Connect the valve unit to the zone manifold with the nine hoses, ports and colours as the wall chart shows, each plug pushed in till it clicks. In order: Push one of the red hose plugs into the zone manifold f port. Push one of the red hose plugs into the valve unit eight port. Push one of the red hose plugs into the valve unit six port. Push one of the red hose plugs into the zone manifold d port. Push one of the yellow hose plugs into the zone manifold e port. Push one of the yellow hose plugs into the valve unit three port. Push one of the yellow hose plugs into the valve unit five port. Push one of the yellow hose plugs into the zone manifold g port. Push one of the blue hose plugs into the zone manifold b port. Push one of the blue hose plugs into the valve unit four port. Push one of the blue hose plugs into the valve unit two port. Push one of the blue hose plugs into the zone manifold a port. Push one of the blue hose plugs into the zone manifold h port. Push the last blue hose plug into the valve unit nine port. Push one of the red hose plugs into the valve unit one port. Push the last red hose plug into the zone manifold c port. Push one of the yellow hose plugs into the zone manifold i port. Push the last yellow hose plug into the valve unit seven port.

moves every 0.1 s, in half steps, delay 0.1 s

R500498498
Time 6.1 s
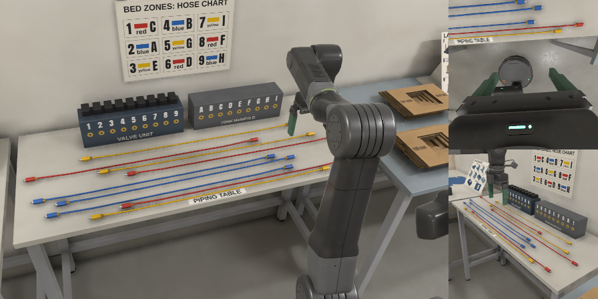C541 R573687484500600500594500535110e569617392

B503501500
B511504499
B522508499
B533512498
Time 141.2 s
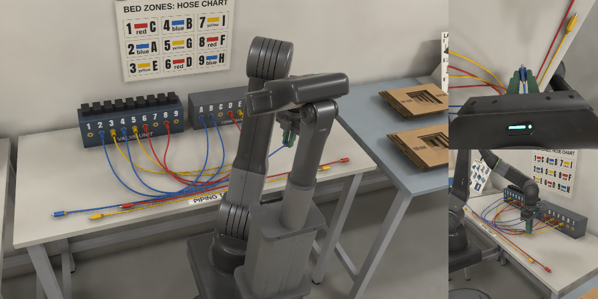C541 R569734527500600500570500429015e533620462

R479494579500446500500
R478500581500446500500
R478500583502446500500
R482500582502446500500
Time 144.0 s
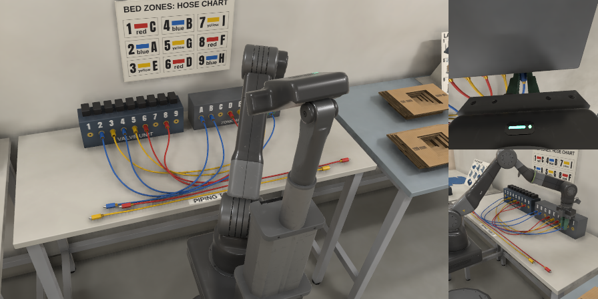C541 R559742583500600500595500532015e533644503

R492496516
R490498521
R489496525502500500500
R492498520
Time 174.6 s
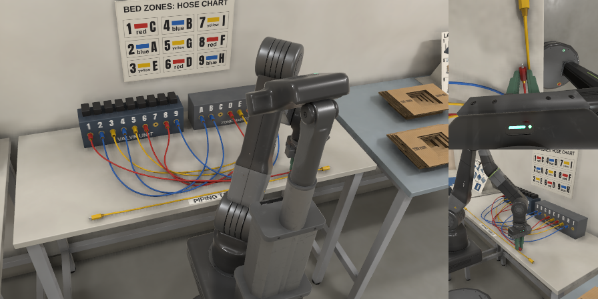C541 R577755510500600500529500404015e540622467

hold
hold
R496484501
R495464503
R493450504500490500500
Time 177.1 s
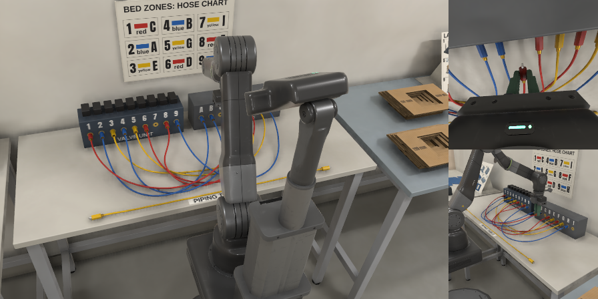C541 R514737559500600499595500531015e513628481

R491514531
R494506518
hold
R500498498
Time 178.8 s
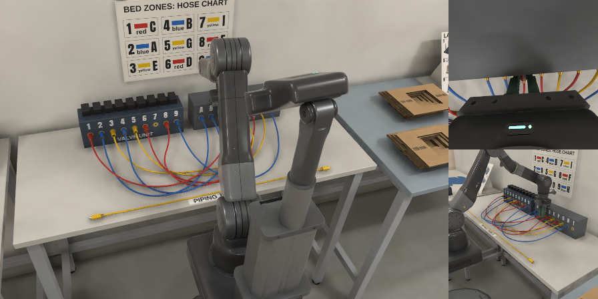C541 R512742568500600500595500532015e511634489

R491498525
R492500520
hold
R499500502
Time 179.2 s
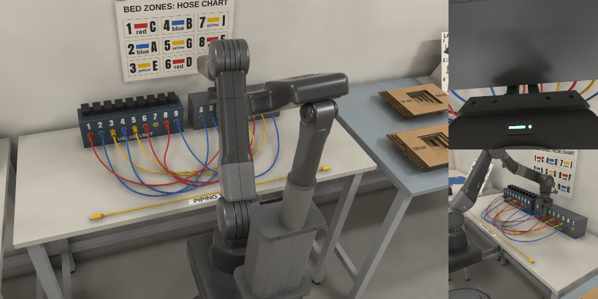C541 R510741571501600499595500532015e510636492

R501500498
hold
R501500496
hold
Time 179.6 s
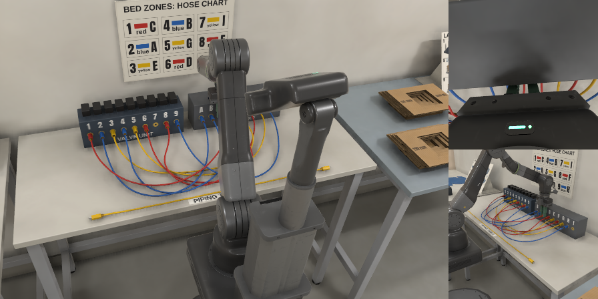C541 R510742571500600500595500533015e510635491

hold
R501500498500500500514
R501500498500500500510
hold
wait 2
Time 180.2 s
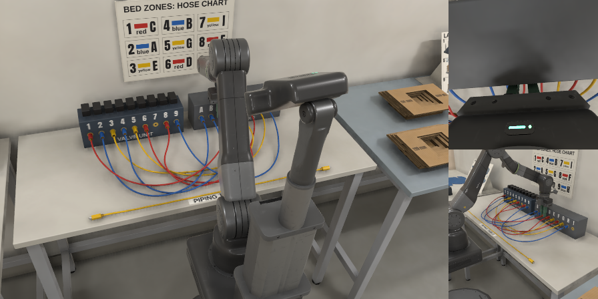C541 R510742571500600501595500533020e510635491

R500498498
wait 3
R505478486
R513458474
R525448465500508500500
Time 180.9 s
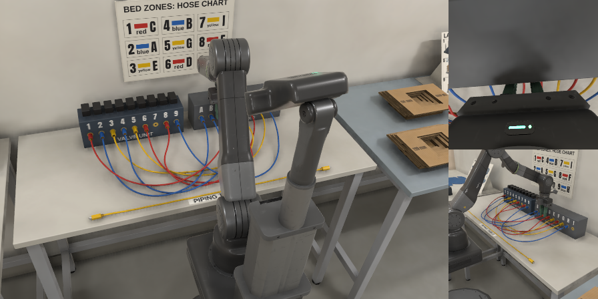C541 R511740570500600500595500533025e511634490

R538452460498520500500
R563466452500532500500
R588480445500542500500
R603490441500548500500
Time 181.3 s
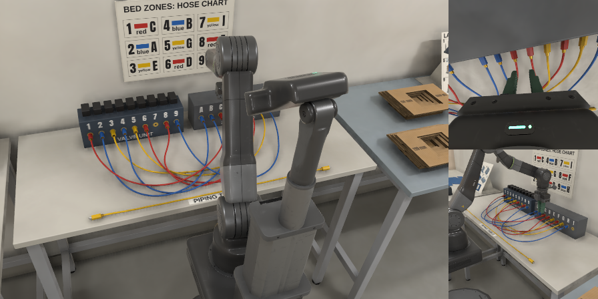C541 R520731562500600500598500519025e515627480

R611496439500552500500
R611500439500552500500
R611500439498552500500
R611500439498552499500
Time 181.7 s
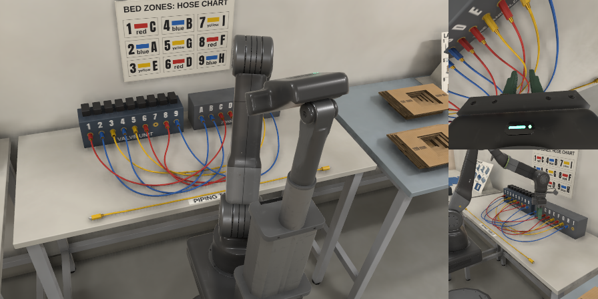C541 R543730549499600501598501481025e525623472

R613500439500552498500
R613498439500552498500
R613498439500554498500
R611498441500552498500
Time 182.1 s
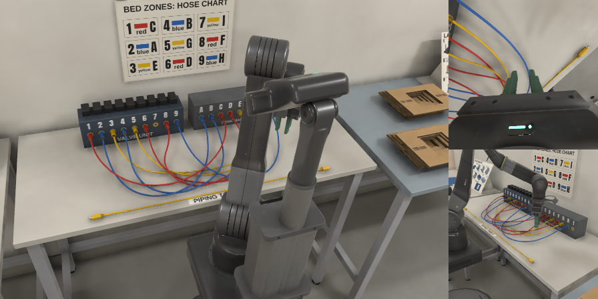C541 R568730536499600500583501445025e533621466

R610500441500552498500
R608506442500552500500
R602516445500548500500
R580534457498542499500
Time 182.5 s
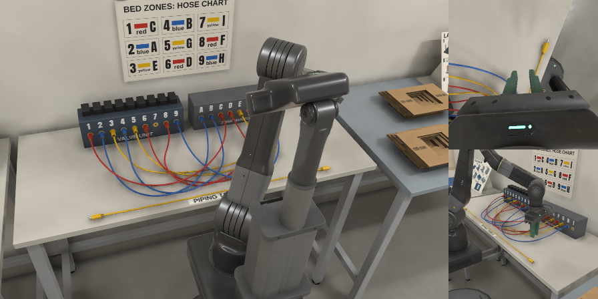C541 R592730524499600501555501416025e542622464

R554550469498536499500
R527554485500522498500
R511546495500510498500
R502526500
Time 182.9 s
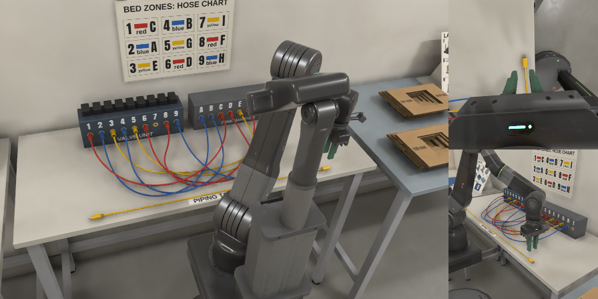C541 R606740517499600500532500405025e551625467

hold
R498498499
hold
hold
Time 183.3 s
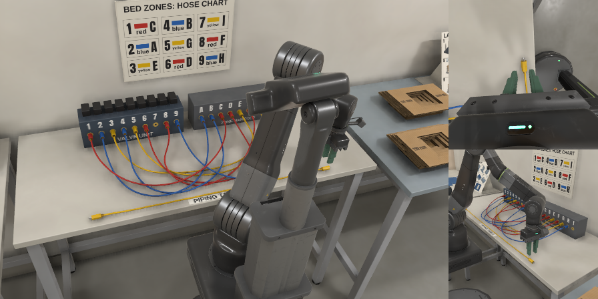C541 R606743517500600500530500405025e552626469

hold
hold
R496498501
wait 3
R501516496
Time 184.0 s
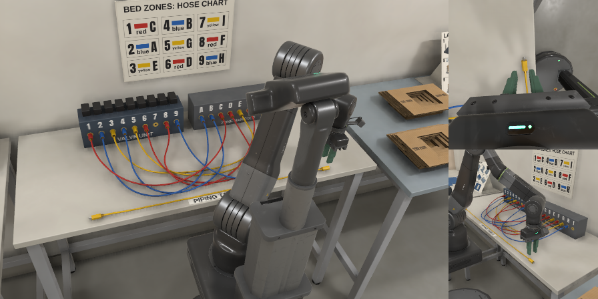C541 R606743517500600500530500405025e552626469

R501532494
R501542494500498500500
R499542496
R500536498
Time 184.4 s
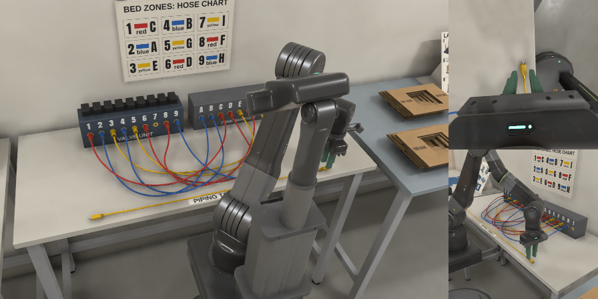C541 R606751516500600500531500405025e554628472

R500526498
R500514498
hold
hold
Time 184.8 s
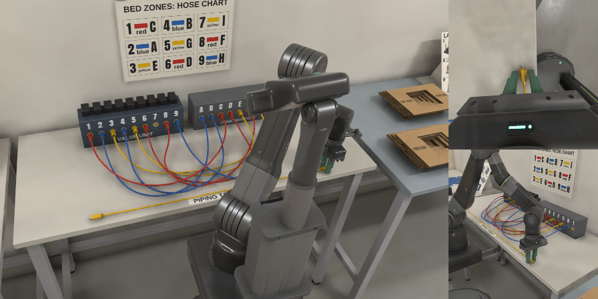C541 R606756516500600500531500405025e556630475

R498498499500500500475
hold
hold
hold
hold
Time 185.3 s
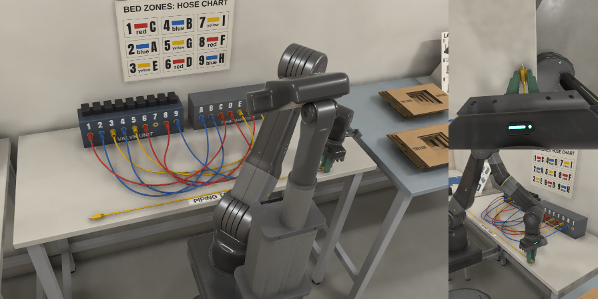C541 R606755516500600500531500405015e556630475

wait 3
R499480502
R497462505502498500500
R495452505500490500500
R496448509500482500500
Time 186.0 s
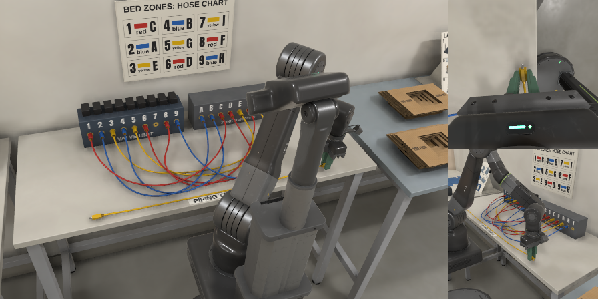C541 R606750517500600500533500405015e555629473

R493438522500468500500
R485432534500458500500
R475442551500452500500
R468458565500450500500
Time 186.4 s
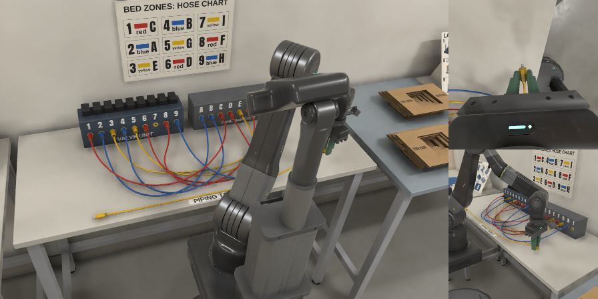C541 R604737523500600500556500417015e550626469

R466476576500450500500
R465490580500450500500
R463498580500450500500
R461500581502450500500
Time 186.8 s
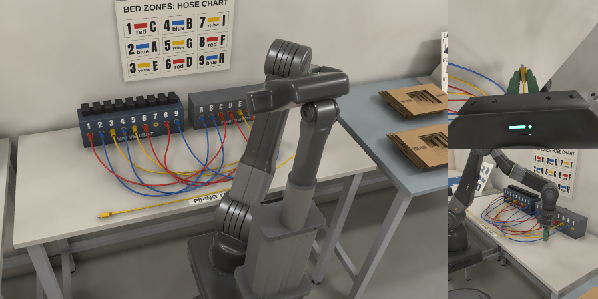C541 R596733540500600499583500444015e547627475

R459500579502450500500
R457500578500450500500
R455500578500450502500
R452500577502450501500
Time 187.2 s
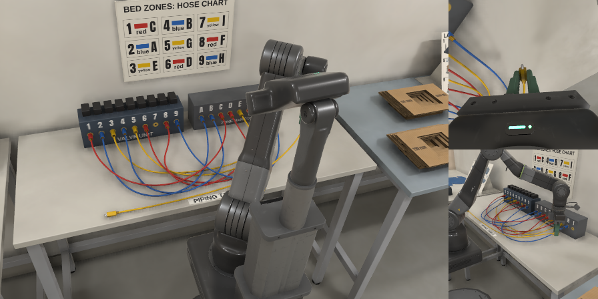C541 R587733557500600499598500479015e544632485

R447502570502450500500
R443504565502450500500
R450512557500454500500
R458522549500462500500
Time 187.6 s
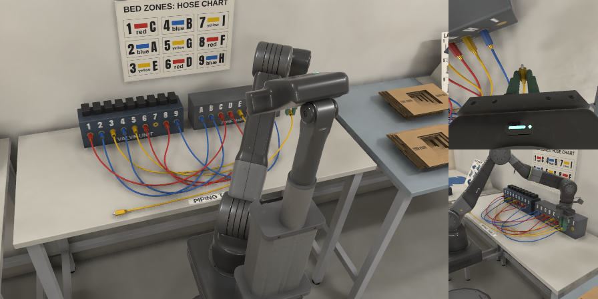C541 R576734573500600500599500517015e540638494

R471530542500476500500
R483532535502488500500
R489524531
R488512529
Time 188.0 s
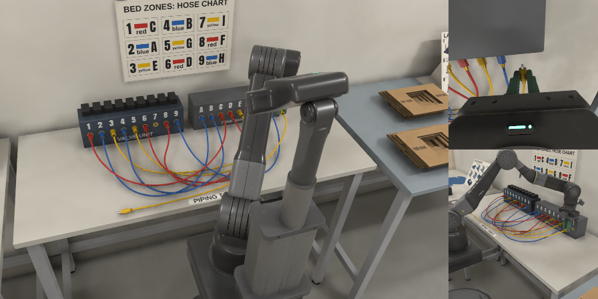C541 R570741582500600500595500533015e538645503

R492504516
R497500505
hold
hold
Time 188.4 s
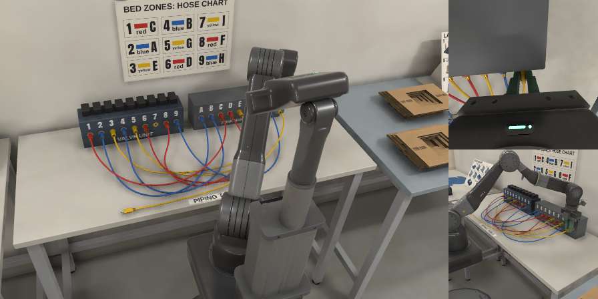C541 R569742586500600500595500533015e537648506

hold
hold
R501496496
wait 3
R495500505
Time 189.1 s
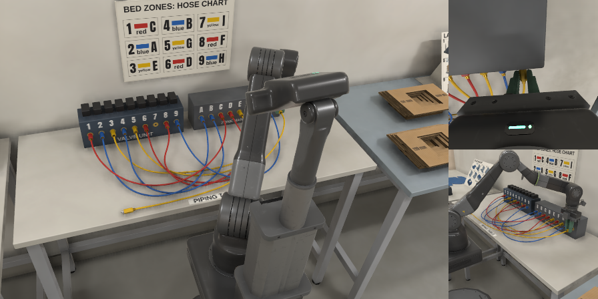C541 R569742585500600500595500532015e538647505

R493502512
R491502514
R492498516
R490496521
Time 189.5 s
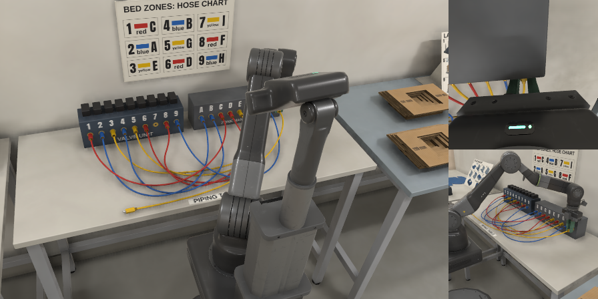C541 R568743588500600500595500532015e537649507

R491498525
R492498520
R496500511
R499500502
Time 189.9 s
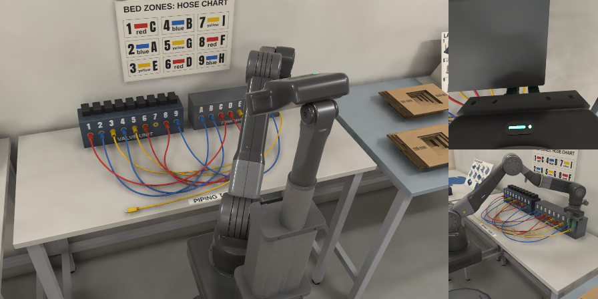C541 R567743591500600498595500532015e537652510

R501500498
hold
hold
R500498498
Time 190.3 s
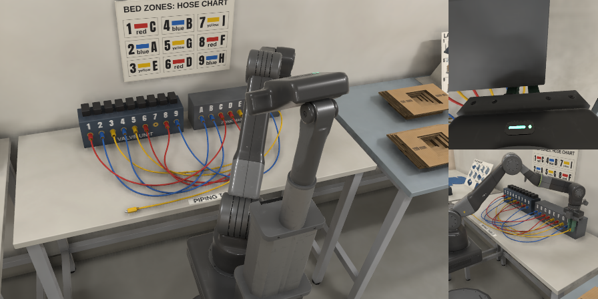C541 R567743591500600500595500533015e537651509

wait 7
R500498498500500500514
R500498498500500500510
hold
hold
hold
hold
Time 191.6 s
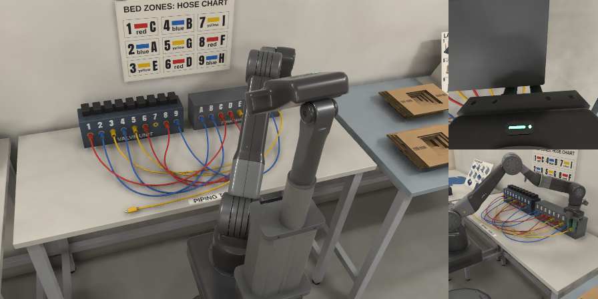C541 R567743591500600500595500533025e537651509

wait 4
R497498497
hold
hold
R499494496
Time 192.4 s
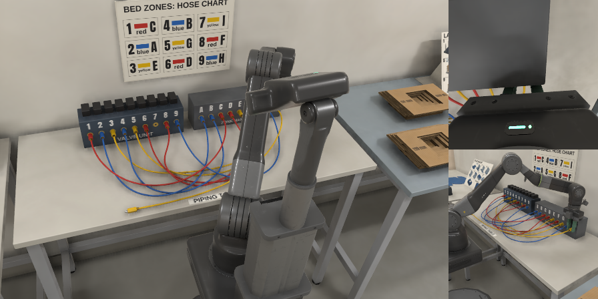C541 R567743591500600500595500533025e537651509

R501476487
R502456475500498500500
R494444458500492500500
R479444443500486500500
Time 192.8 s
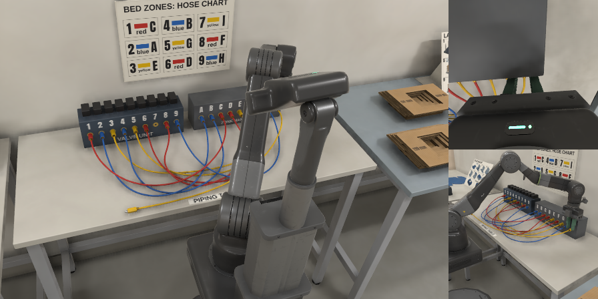C541 R567738588500600500594500533025e537648506

R451460429500480500500
R428480420500474500500
R414492413500472500500
R409496410500470500500
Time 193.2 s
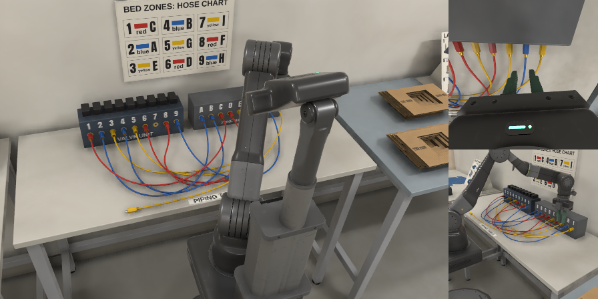C541 R558730574500600500588500547025e531635492

R407498409500468500500
R407498409498468500500
R408498406498468500500
R408498406500468500500
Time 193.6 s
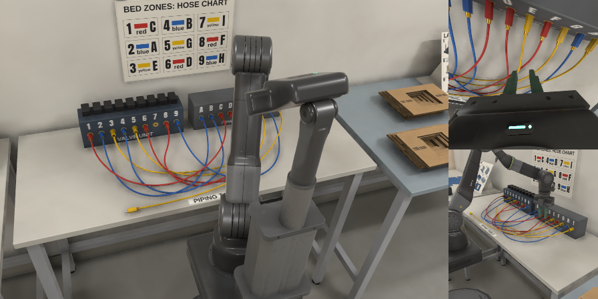C541 R538730554500600500575499566025e522625475

R406498405500470500500
R406498407498470500500
R407498409499468502500
R405498409499468502500
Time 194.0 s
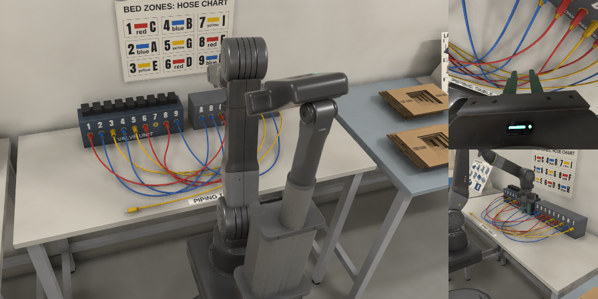C541 R518730534501600500558499582025e517618458

R404498407500468500500
R406498407500468500500
R407498409499470502500
R407498411499470502500
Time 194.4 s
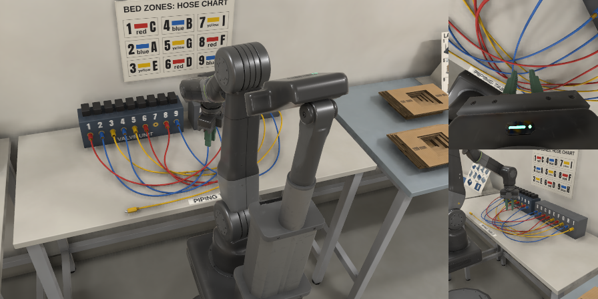C541 R497729514501600501536499593025e516615442

R405500411498468500500
R405500409498468500500
R405500411499468502500
R407498411499468502500
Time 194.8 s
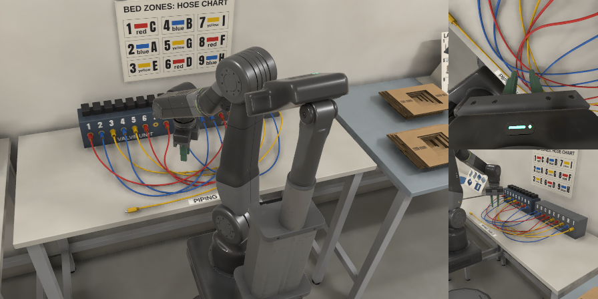C541 R477730494501600501513499599025e518614433

R406498413499470502500
R406498413498470500500
R406504413498468500500
R412514416499470502500
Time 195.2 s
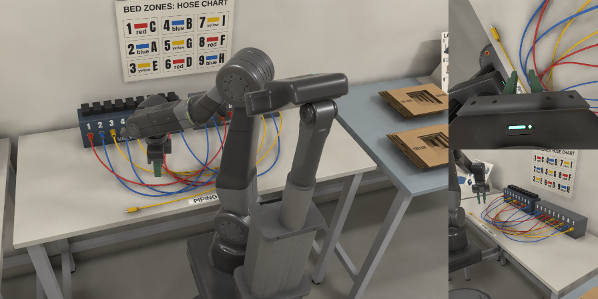C541 R457729475501600501489499599025e516614431

R428534431499474502500
R448550453498478500500
R470554476498486500500
R488548491499494502500
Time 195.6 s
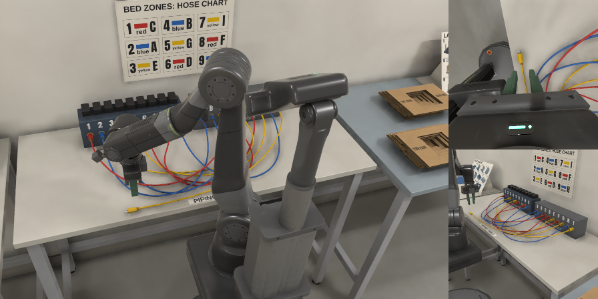C541 R442736459501600501469499595025e505616432

R498528499499498502500
hold
hold
hold
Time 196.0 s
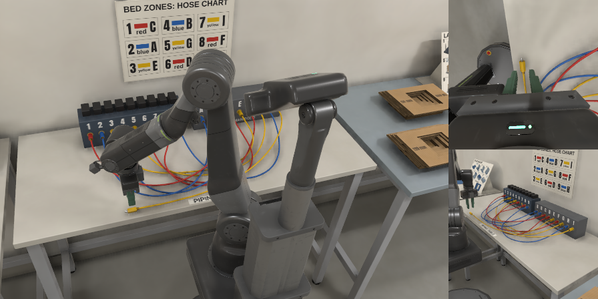C541 R441743458500600501466500594025e499617432

hold
hold
R502500501
R505500503
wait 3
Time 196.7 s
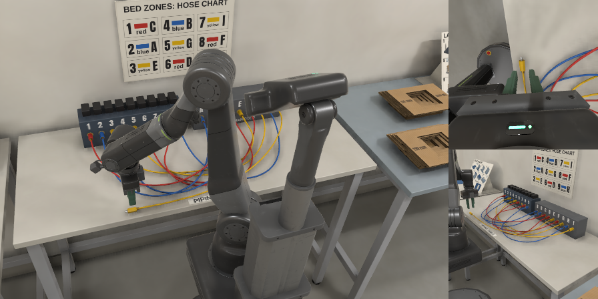C541 R441743458500600500466500594025e499617433

R502516500
R501534498500498500500
R500542498
R500544498
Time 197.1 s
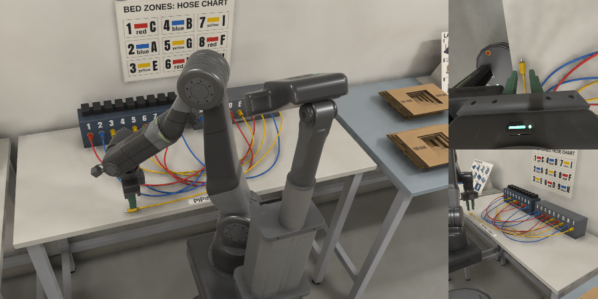C541 R441748458500600500466500594025e495618433

R502538500
R502528500
R502514501
hold
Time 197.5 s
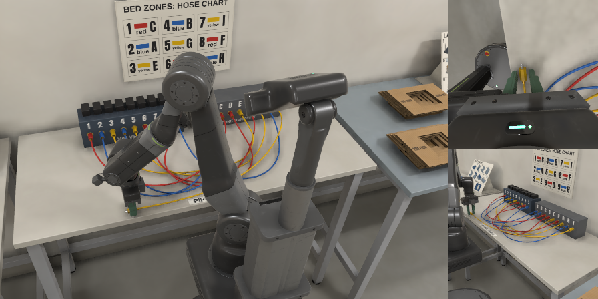C541 R441755458500600500466500594025e488620434

hold
R502498500500500500475
hold
R502500500
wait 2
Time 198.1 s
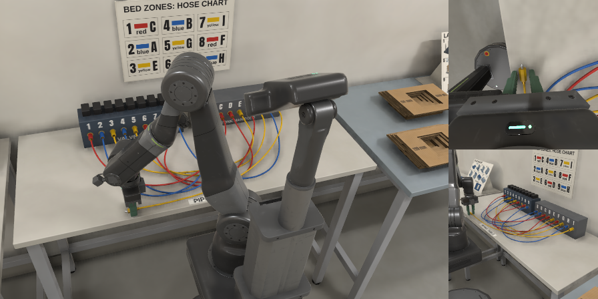C541 R441756458500600500466500594022e487620434

hold
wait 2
R501482504
R501462506
R504448509500510500500
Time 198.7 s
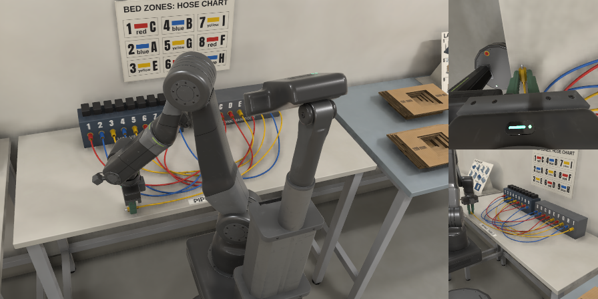C541 R441753458500600500465500594015e488620434

R503444514500520500500
R506436525500530500500
R510432541500540500500
R515446564500546500500
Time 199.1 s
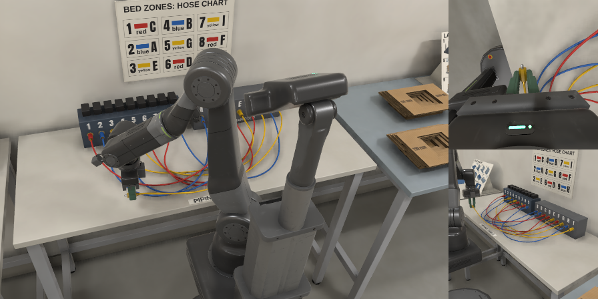C541 R442740463500600500483500598015e499617433

R515464583500548500500
R516482593500550500500
R517496599500550500500
R519502600502550500500
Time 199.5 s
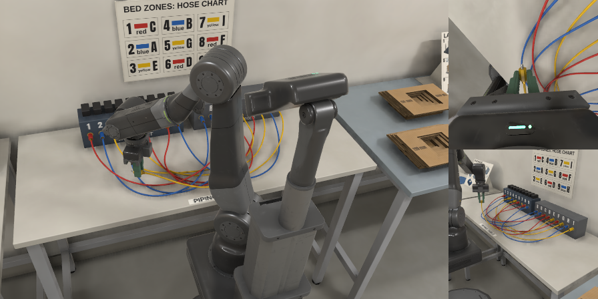C541 R445733481500600499520501598015e503616437

R519502600501552498500
R517502599502552500500
R517504599502550500500
R519504598502550500500
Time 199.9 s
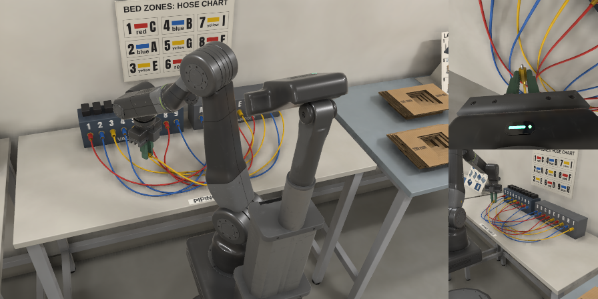C541 R449734503500600500555500583015e498618446

R519502600500552500500
R519502598500552500500
R516504595502550500500
R512512586502546500500
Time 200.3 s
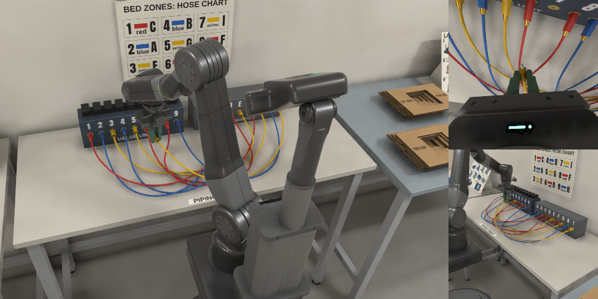C541 R452734524500600499583501556015e493622458

R505520575502538500500
R497528558502526500500
R492532543500514500500
R489524533
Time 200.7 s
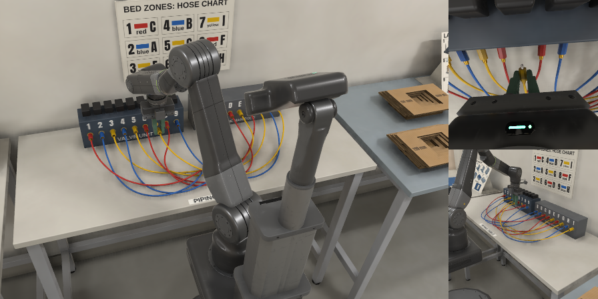C541 R453740540500600500594500533015e488628470

R492514529
R496506517
hold
hold
